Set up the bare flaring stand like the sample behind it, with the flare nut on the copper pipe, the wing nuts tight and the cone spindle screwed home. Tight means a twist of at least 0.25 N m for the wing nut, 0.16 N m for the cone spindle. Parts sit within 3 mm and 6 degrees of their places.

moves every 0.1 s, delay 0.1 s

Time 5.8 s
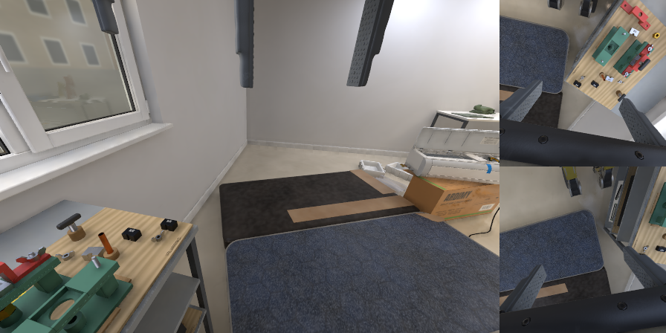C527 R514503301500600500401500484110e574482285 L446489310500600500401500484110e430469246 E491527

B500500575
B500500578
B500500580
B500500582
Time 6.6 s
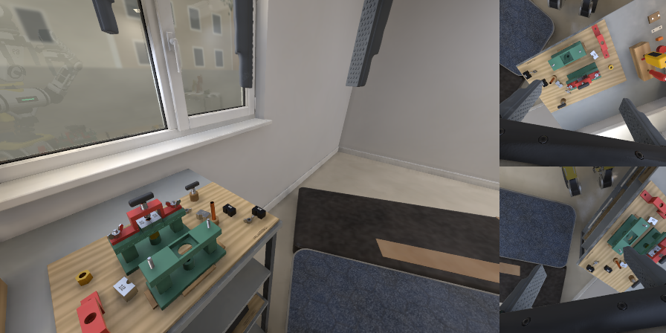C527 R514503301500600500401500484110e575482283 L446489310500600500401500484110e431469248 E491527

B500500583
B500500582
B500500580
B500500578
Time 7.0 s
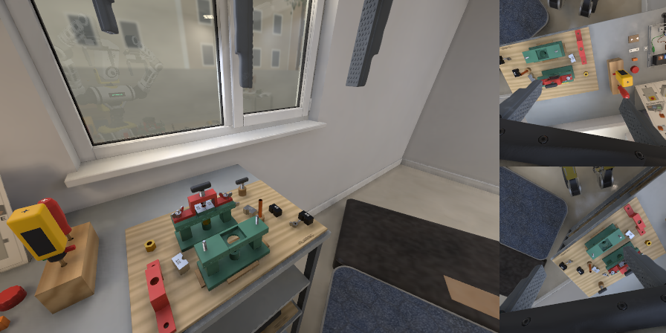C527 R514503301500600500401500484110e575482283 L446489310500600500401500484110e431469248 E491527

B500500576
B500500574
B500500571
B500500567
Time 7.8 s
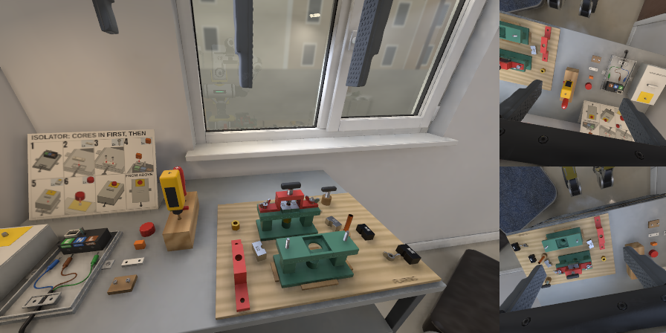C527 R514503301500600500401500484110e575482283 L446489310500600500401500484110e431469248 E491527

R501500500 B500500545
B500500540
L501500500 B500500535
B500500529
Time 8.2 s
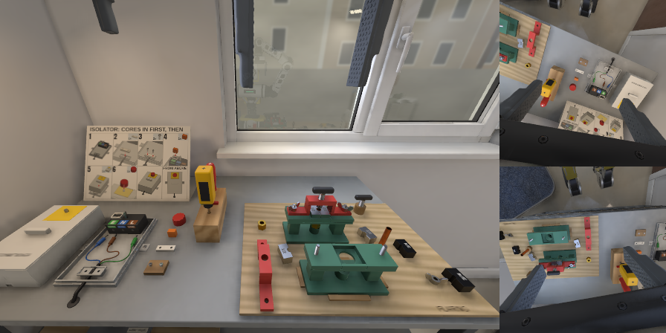C527 R515503301500600500401500484110e576482283 L446489310500600500401500484110e431469248 E491527

B500500523
B500500517
R501500500 L501500501 B500500511
B500500505
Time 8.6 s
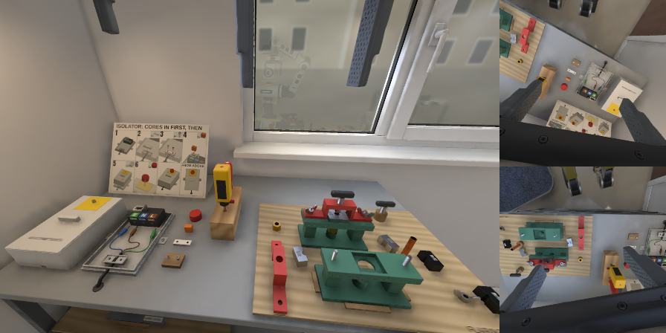C527 R515503301500600500401500484110e576482283 L446489310500600501401500484110e431469248 E491527

hold
hold
E496502
E476510
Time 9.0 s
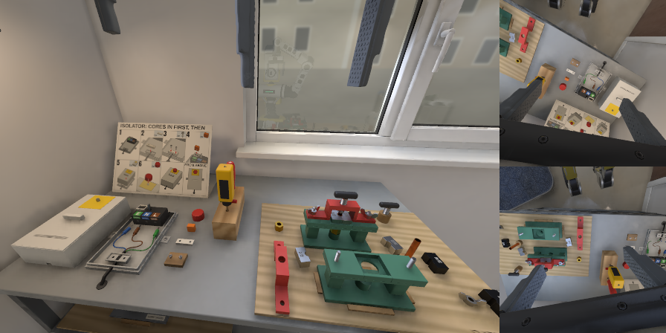C527 R514502301500600500401500484110e576482283 L446489310500600500401500484110e431469249 E491527

E445523
E413537
E392546
E388548
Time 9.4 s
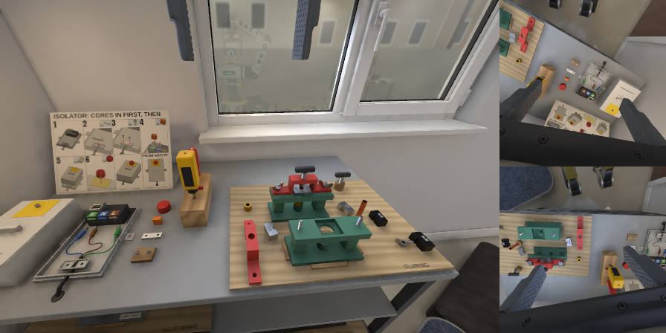C535 R491499303500600500411500454110e554479304 L423486290500600500411500454110e428466227 E473535

E402542
E434528
hold
hold
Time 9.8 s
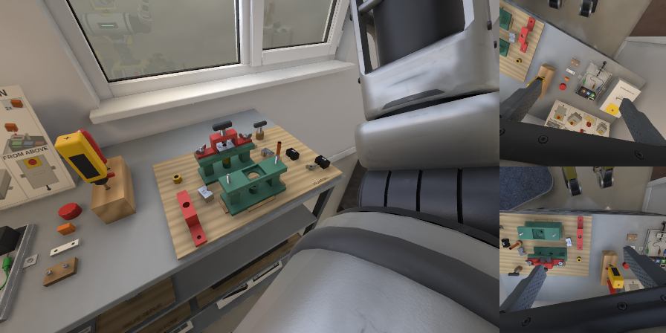C543 R466496296500600500432500427110e525475320 L406483261500600500432500427110e432463204 E453543

hold
hold
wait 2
R506499508500501500460e509499501
R513502517500502500460e519499503
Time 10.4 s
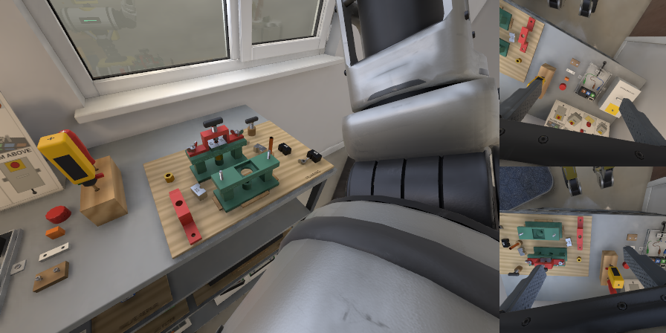C544 R465496296500600500433500426110e524475320 L406483260500600500433500426110e432463203 E452544

R521516529500504500460e533504509
R526531537500506500460
R529539541500506500468e540526524
R530542541500507500500
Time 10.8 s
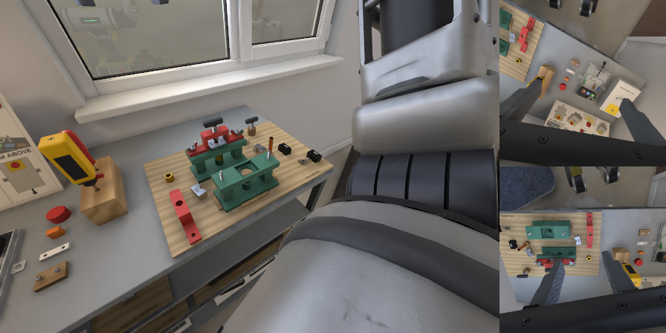C544 R475505310500600500428500431036e541482328 L406483260500600500433500426110e432463203 E452544

R530542541500508500500
R530542542500508500500e536535515
R530542542500508499500
R529542541500508499500
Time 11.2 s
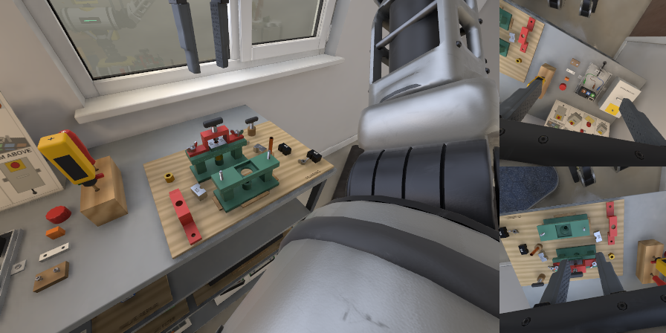C544 R488524328500600500420499440036e557498335 L406483260500600500433500426110e432463203 E452544

R529542542501508500500
R529541542501508500500
R529541541500508500500
R528541541500508500500
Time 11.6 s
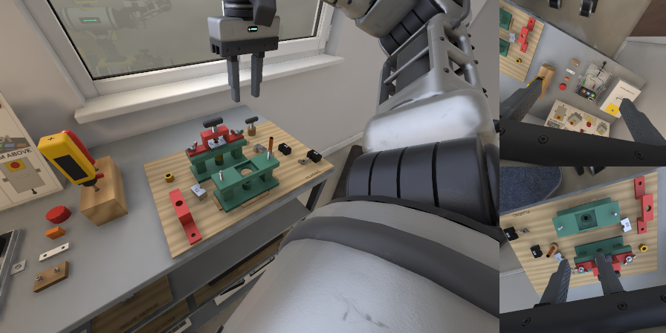C544 R501543347500600500413499450036e570514336 L406483260500600500433500426110e432463203 E452544

R529542541501508499500
R528543540501507499500
R524543533500505500500
R518539524501504500500
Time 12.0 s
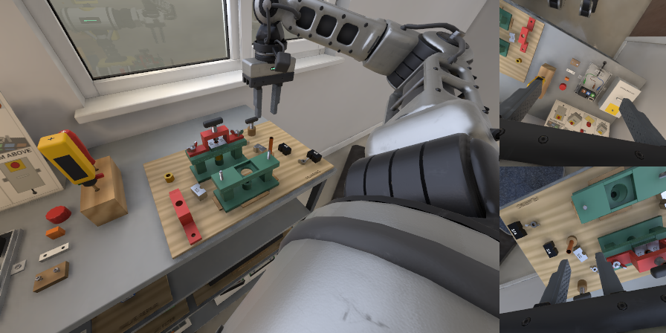C544 R512560363500600499409500459036e576523334 L406483260500600500433500426110e432463203 E452544

R510530513501503500500
R503521505
R501511501
hold
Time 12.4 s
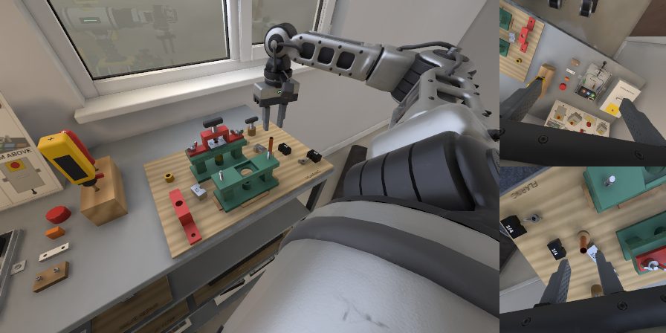C544 R518574369500600500407500463036e579527332 L406483260500600500433500426110e432463203 E452544

hold
hold
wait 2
R499500500
hold
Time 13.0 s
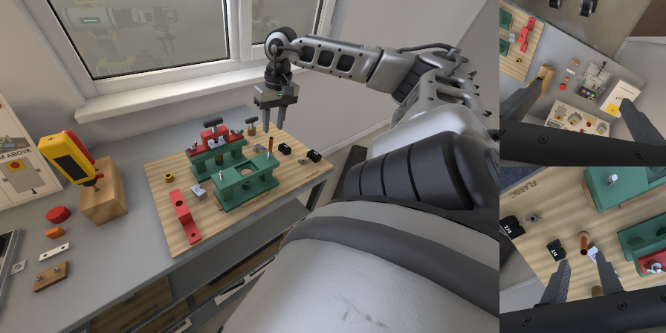C544 R518575369500600500407500463036e579527332 L406483260500600500433500426110e432463203 E452544

R499500500
hold
hold
R500506500500497500500
R500513499500494500500
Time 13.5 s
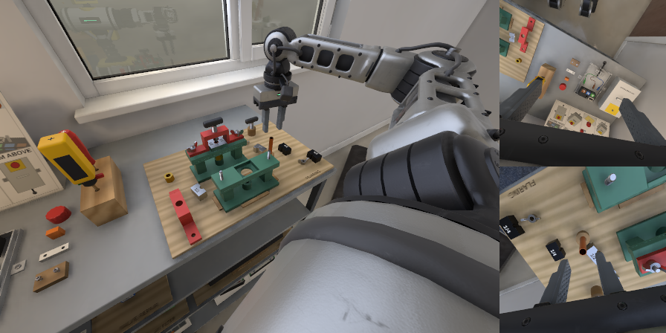C544 R517576369500600500408500462036e579527332 L406483260500600500433500426110e432463203 E452544

R501518498500492500500
R501518498500492500500
R500515499
R500511500500499500500
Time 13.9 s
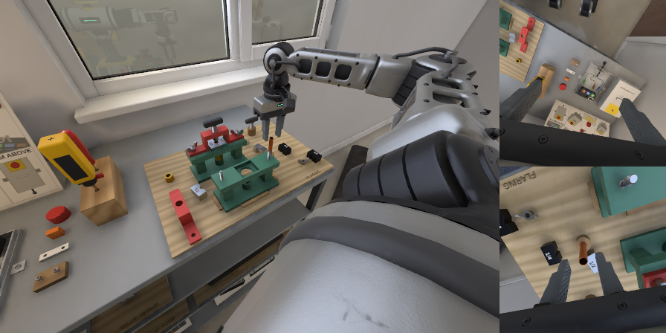C544 R518583369500600500412500453036e580529332 L406483260500600500433500426110e432463203 E452544

R500505500
hold
hold
hold
R500500500500500500464
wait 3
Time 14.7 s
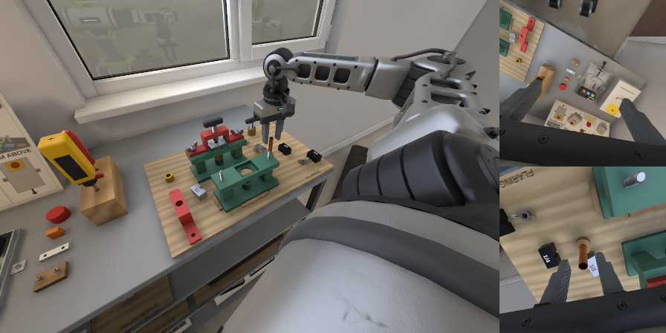C544 R518584369500600500412500453036e580529332 L406483260500600500433500426110e432463203 E452544

hold
hold
hold
hold
R500494500
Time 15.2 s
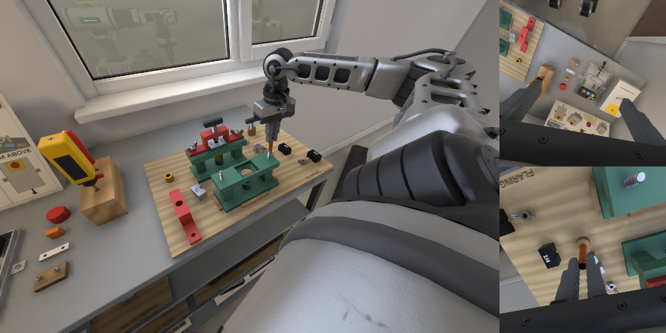C544 R518584369500600500412500453011e580529332 L406483260500600500433500426110e432463203 E452544

R500483500
R499468498
R497453495
R491449485
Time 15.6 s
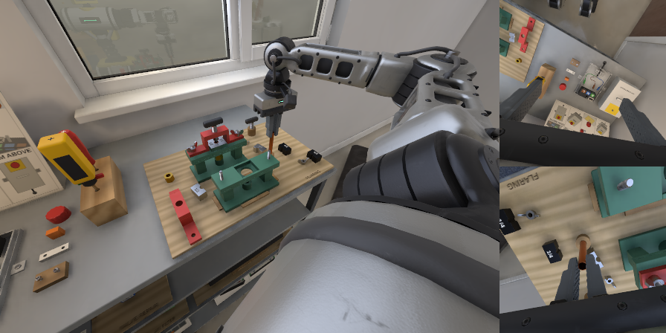C544 R517577368500600500412500453011e580528332 L406483260500600500433500426110e432463203 E452544

R482456471
R475471458e491485504
R471487449
R470500446
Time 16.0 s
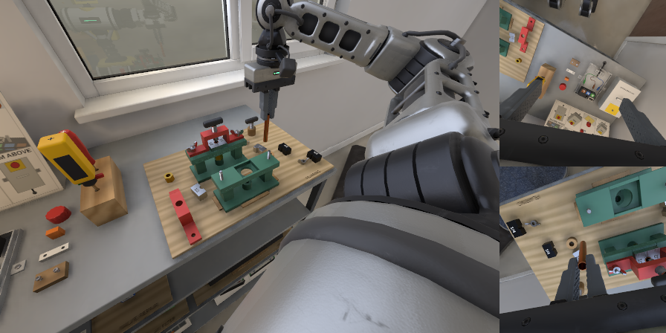C544 R510558356500600500412500453011e576523334 L406483260500600500433500426110e433463203 E452544

R469509446
R476520459499500501500
R488534481
R497538497
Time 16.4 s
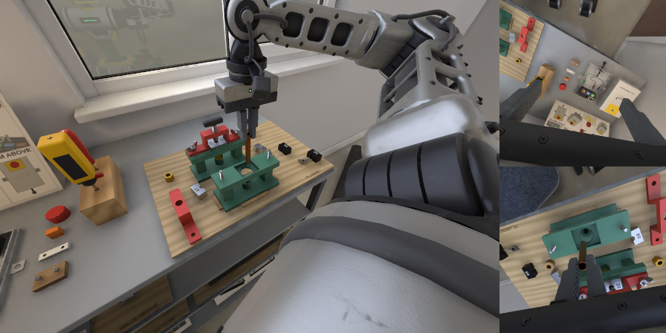C544 R498561335501600501412501453011e570517337 L406483260500600500433500426110e433463203 E452544

R500529501
R501516499e502501499
R500507499
hold
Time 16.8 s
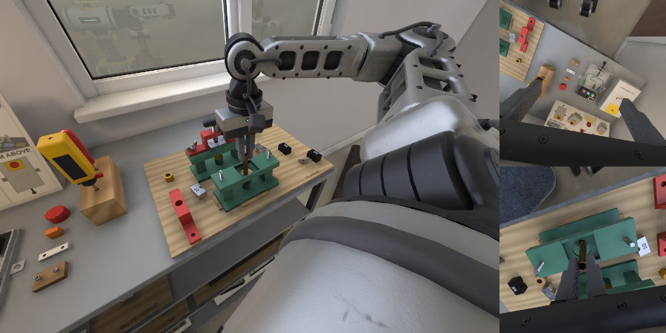C544 R498574334500600500412500453011e570520337 L406483260500600500433500426110e433463203 E452544

hold
hold
R501500500
R503502500500500499500
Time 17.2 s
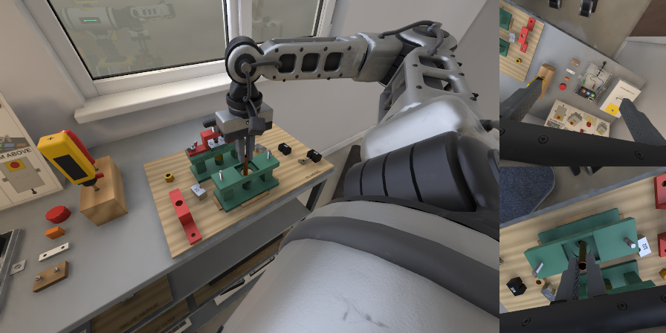C544 R498574334500600500412500453011e570520337 L406483260500600500433500426110e433463203 E452544

R503503499
hold
R500501500
R500503500
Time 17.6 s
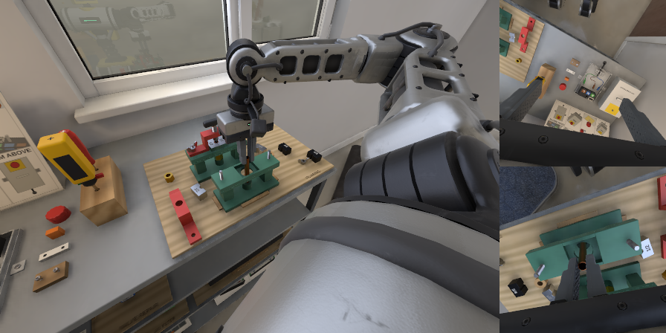C544 R498575334501600500412500453011e570520337 L406483260500600500433500426110e433463203 E452544

R500505499
R500506499
R500506499
R501505499
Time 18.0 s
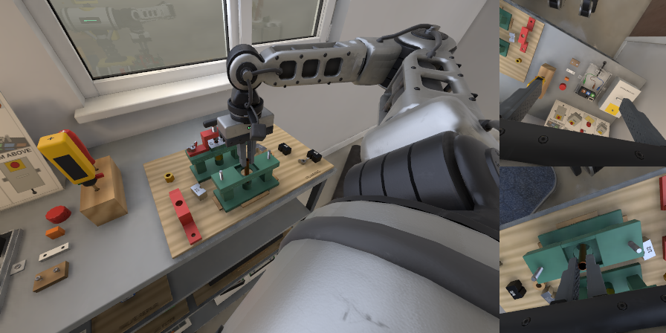C544 R498577334500600500412500453011e570521337 L406483260500600500433500426110e433463203 E452544

R501505500
R501505500
R501505500
R501506499
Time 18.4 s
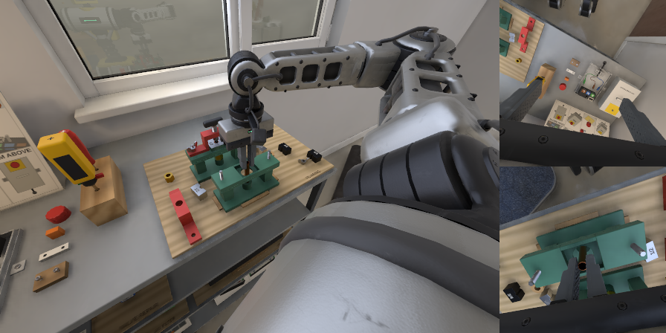C544 R499580334500600500412500453011e571522337 L406483260500600500433500426110e433463203 E452544

R500506499
R500505500
R500504500
hold
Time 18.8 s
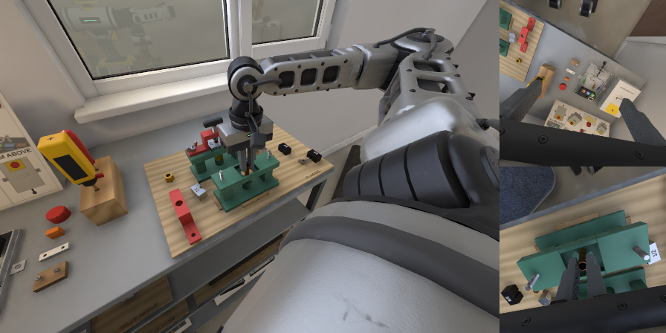C544 R498581334500600500412500453011e570522337 L406483260500600500433500426110e432463203 E452544

R500500500
hold
hold
hold
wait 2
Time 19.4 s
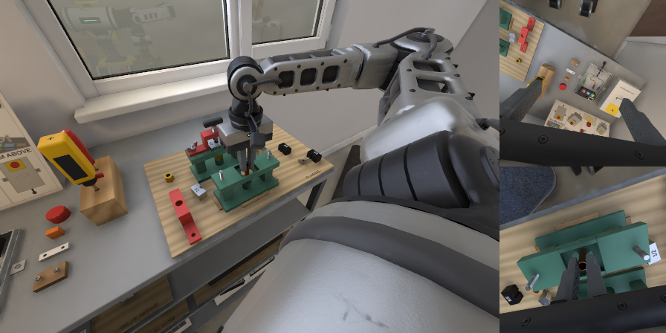C544 R498581334500600500412500453011e570522337 L406483260500600500433500426110e433463203 E452544

R501500500500500500531
hold
R500500500
hold
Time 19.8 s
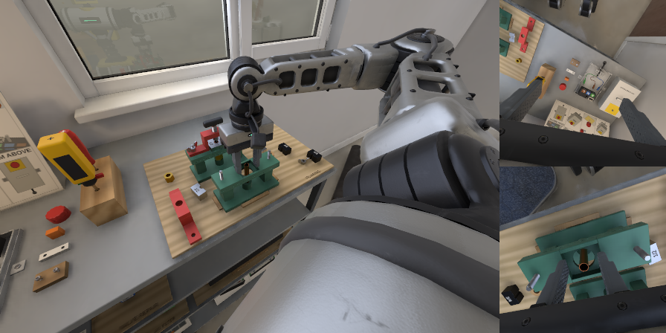C544 R499581333500600500412500453042e570522337 L406483260500600500433500426110e432463203 E452544

R499494500500501500500
R499483500500503500500
R488475502500510500500
R469473504500521500500
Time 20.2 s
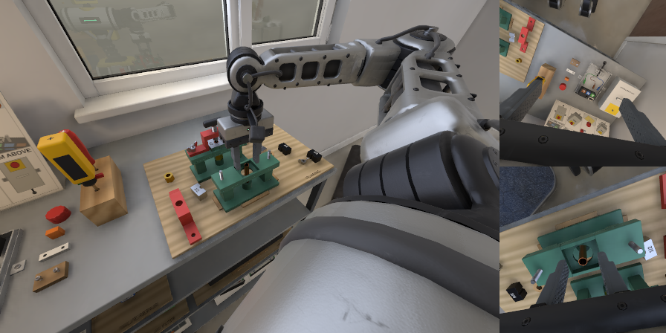C544 R498576334500600500410500456042e570521337 L406483260500600500433500426110e432463203 E452544

R453479507500532500500
R444488509500539500500e444472510
R441495510500544500500
R440498510500547501500
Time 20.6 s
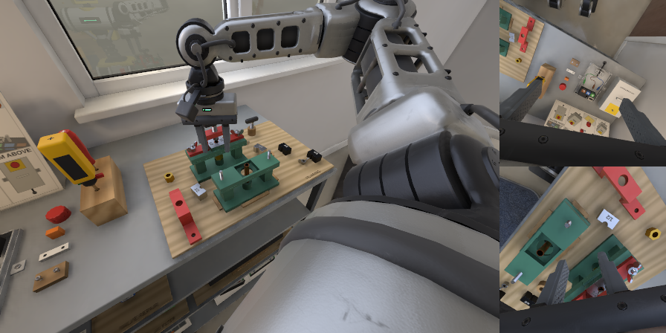C544 R473568338501600500401501515042e545508342 L406483260500600500433500426110e433463203 E452544

R440501509500548501500e441487497
R441504509500548501500
R445516508501546501500
R454533506501543500500
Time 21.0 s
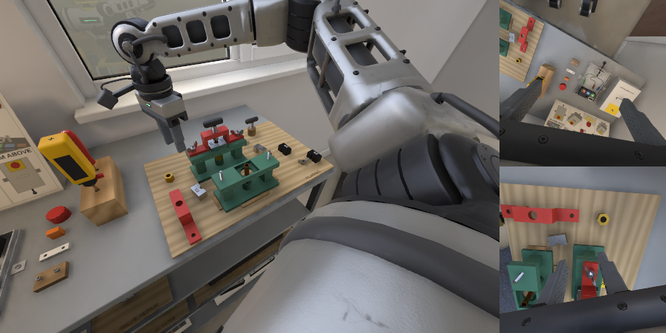C544 R448571341500600499436501577042e519506340 L406483260500600500433500426110e433463203 E452544

R469543504500537500500
R484544503501529501500
R494537502501520501500e489512499
R499527502500511501500
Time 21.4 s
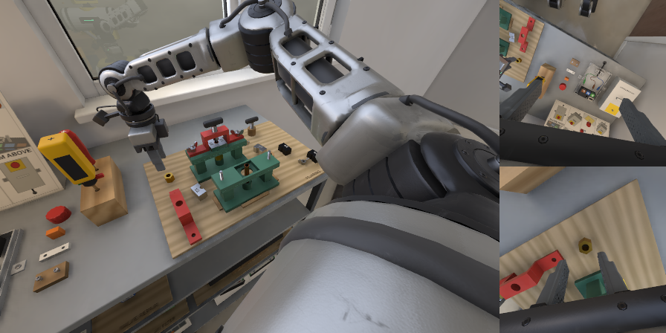C544 R439587342501600499473501596042e508512338 L406483260500600500433500426110e433463203 E452544

R499516501500504501500
R500508500
hold
hold
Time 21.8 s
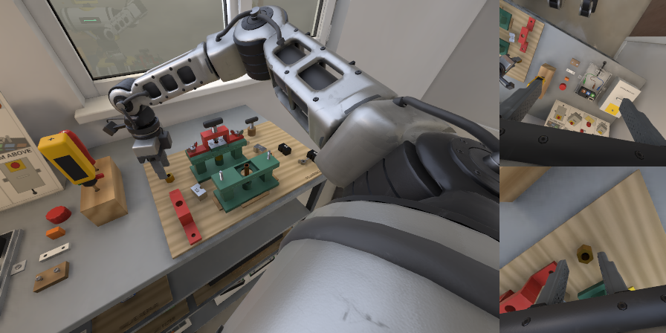C544 R438593342500600499480501598042e506515338 L406483260500600500433500426110e432463203 E452544

hold
hold
R501508502501500500500
R502516504
R502518503
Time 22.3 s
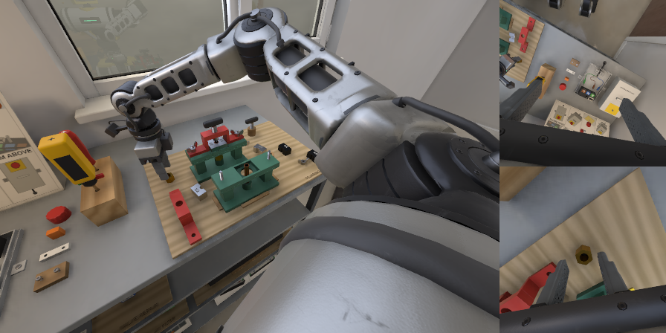C544 R439597343500600500480500598042e506516338 L406483260500600500433500426110e432463203 E452544

R501514502
R499508500
hold
R500500500
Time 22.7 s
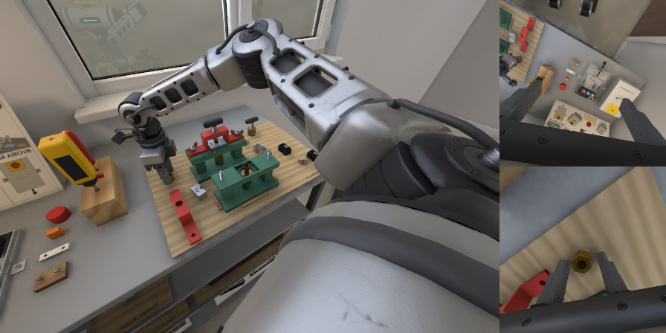C544 R439601343500600500480500598042e506519339 L406483260500600500433500426110e432463203 E452544

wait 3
R500500500500500499460
R500500500500500499460
R500500500500500500463
hold
